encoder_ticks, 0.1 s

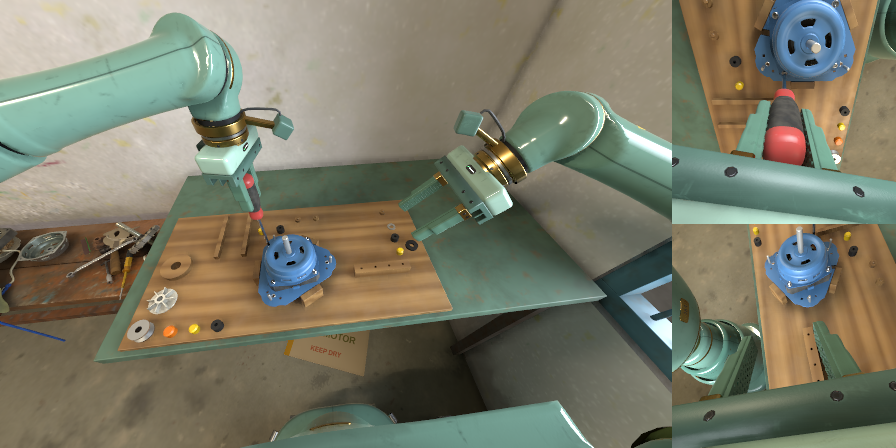R joints 73 67 -55 124 -87 81 -62, 401 -167 247, -1 71 -71, 100 1 -1, 58. L joints 105 30 -84 98 138 -122 8, 490 116 241, 1 0 -100, -97 23 -1, 29. Torso joints 293. Base. Camera 162 -9 526, 65 -7 -75, -11 -99 0
2880,2815,1420,3456,1053,2967,1338,58,3243,2387,1094,3166,3617,662,2138,29,293,0,0,2048

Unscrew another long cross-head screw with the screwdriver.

2880,2814,1420,3456,1052,2967,1338,58,3243,2386,1094,3164,3617,662,2139,0,293,0,0,2048
